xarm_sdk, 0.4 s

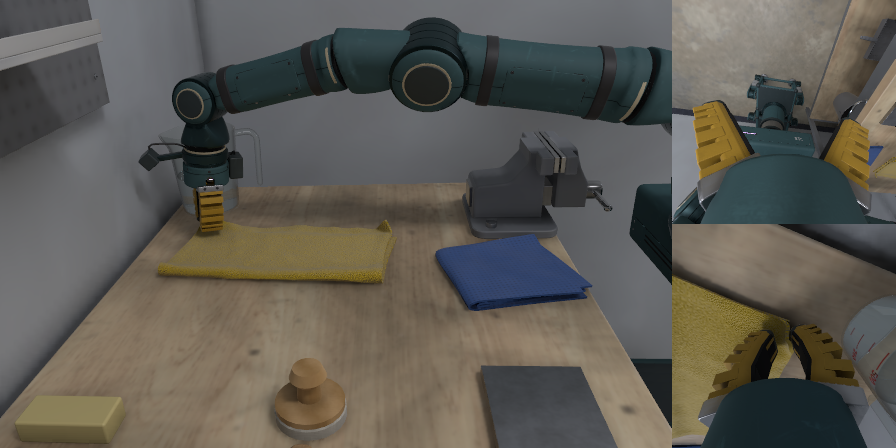R -21 -889 932, -1 -10 -99, -90 -44 5, 19. L 465 -9 1142, 0 0 -100, 0 -100 0, 87. Camera 824 -586 1301, -91 -10 -41, -9 99 -5
right.set_servo_cartesian([-21.3, -889.3, 931.6, 177.0, -5.1, -63.8])
right.set_gripper_position(185)
left.set_servo_cartesian([464.8, -9.3, 1141.6, 180.0, 0.0, 0.0])
left.set_gripper_position(848)

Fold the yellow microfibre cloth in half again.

right.set_servo_cartesian([-23.8, -892.3, 933.6, 176.8, -5.1, -63.8])
right.set_gripper_position(293)
